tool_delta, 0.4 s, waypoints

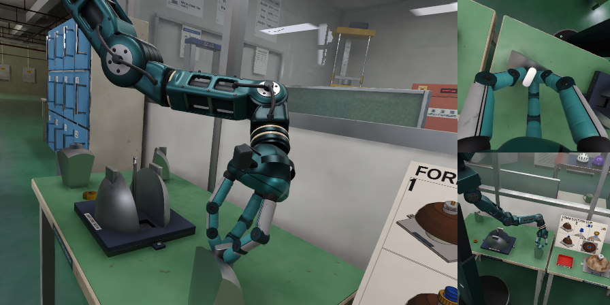R 14 206 383, -38 90 -23, -51 0 86, 6, tips 0 -22 151, 5 3 152, -5 3 152. Base. Camera 334, 2 18 98, 99 -11 0

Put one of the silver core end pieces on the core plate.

R511509477501499498532t500532481i464479461m536479461 B500500500
